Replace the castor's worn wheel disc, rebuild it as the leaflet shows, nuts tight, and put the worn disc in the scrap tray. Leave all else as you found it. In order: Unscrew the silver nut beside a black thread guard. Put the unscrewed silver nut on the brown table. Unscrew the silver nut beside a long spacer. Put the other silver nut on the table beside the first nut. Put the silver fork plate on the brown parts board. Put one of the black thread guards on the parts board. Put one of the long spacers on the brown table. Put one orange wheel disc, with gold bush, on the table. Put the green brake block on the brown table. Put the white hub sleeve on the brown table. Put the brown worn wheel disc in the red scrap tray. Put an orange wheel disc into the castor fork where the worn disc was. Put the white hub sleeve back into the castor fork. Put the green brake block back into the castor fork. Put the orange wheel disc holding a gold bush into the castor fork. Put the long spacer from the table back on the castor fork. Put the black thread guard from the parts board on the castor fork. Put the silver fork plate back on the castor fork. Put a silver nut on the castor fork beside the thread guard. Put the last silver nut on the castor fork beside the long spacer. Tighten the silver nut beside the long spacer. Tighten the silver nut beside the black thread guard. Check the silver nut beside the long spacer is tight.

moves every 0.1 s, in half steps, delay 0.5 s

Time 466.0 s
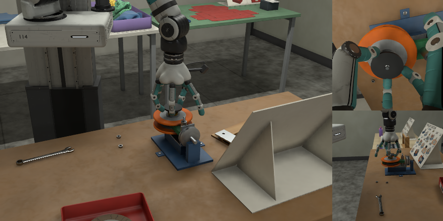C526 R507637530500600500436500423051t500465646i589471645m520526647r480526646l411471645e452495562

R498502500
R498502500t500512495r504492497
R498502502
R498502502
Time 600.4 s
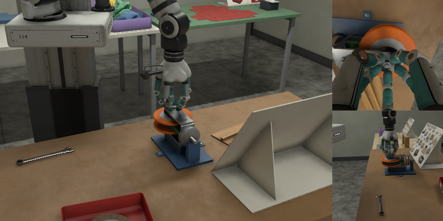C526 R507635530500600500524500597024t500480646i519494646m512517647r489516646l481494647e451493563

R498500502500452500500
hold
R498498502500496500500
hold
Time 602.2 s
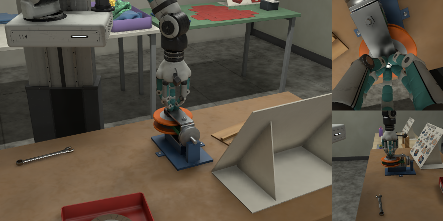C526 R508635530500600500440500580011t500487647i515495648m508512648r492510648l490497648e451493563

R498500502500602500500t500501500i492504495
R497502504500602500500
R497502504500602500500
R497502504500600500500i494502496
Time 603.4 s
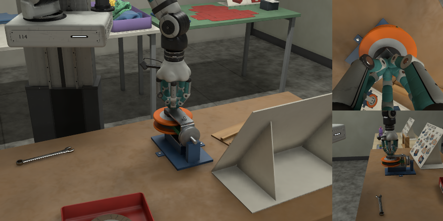C526 R507634530500600499600500510000t500492644i509497645m504507645r495506644l492497646e451493563

R497504506500602500500
R497504506500600498500
R495504505500600498500
R495504503502602498500
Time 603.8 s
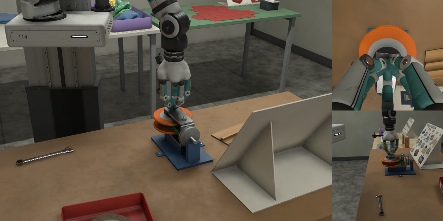C526 R507634530500600499579499439000t500492644i509497645m504507645r495506645l491498646e451493563

R497504506502602500500
R497504506500602500500
R497504506500600500500
R497504506500600500500
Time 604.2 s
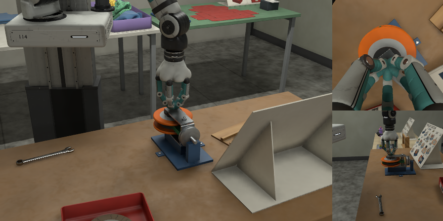C526 R507635530500600499516499401000t500492644i509497645m504507645r495507645l491498645e451493563

R497502504500602500500
R497502504500602498500
R497502504500602498500
R499502504500590500500
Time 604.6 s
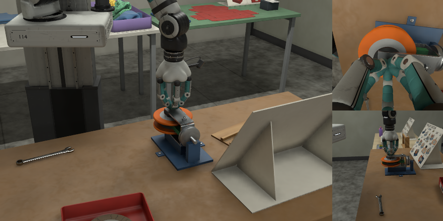C526 R507635530500600499444499417000t500492644i509497645m505508645r496507645l491498645e451493563

R499502504500570500500
R499502504500544500500
hold
R497502504500504498500
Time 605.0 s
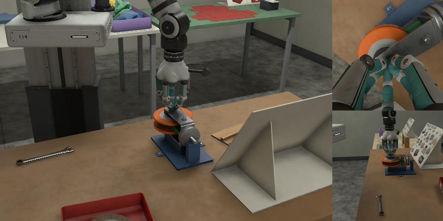C526 R507635530500600499403500478000t500492644i509497645m505507645r496507645l492498645e450493563

hold
hold
R498498502500500500500
hold
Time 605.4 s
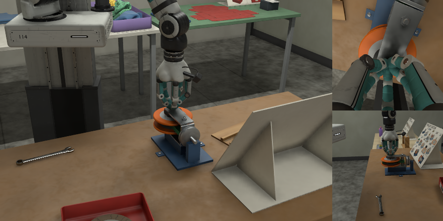C526 R507635530500600499403500522000t500492644i509497645m505507645r496507645l492498645e451493563

hold
hold
Ri494502497m497495497r502496497l506501496
Rt500497500i499500498m500500498r499500499l500499498
Rt500491502i506498501m505506501r495507502l493497501
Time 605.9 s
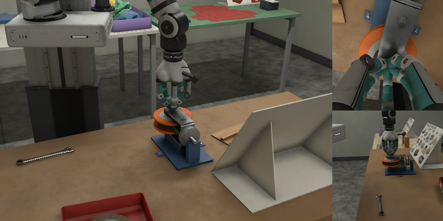C526 R507635530500600499403500523000t500492644i509497645m505507645r496507645l492498645e450493563

Rt500488503i510497502m507509502r493510503l489496502
Rt500491502
Rr496505501
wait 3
R499500504
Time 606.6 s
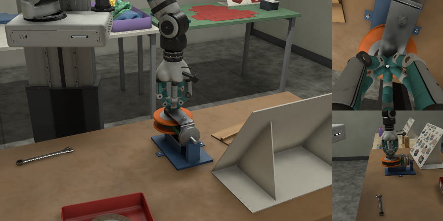C526 R507635530500600499403501523018t500482647i516495646m510513646r491513646l484495646e450493563

R499500504500490500500
R500498502500470500500
R498496502500446500500
R498496502500420500500
R498498502500404500500
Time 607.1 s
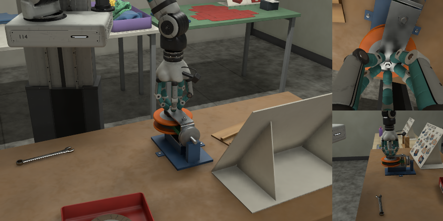C526 R507635530500600499403501523024t500480647i519494647m512516647r488516647l481494647e450493563

R498498500500398500500
R496498499500396500500
R496498501500394500500
R497498504500394500500
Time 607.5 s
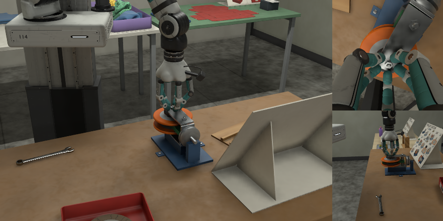C526 R507635530500600500401500485024t500480647i519494647m512516647r488516647l481494647e450493563

R498498502500394500500
R498498502498396500500
R498500502498396500500
R500500502500396502500
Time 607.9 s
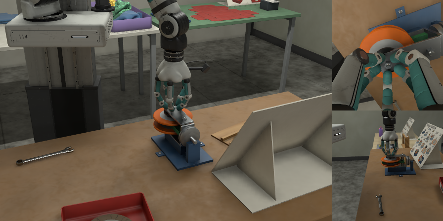C526 R507635530500600500440500420024t500480647i519494647m512516647r488516647l481494647e450493563

R500498500500396502500
R498498498500398500500
R496498499500398500500
R496498501500396500500
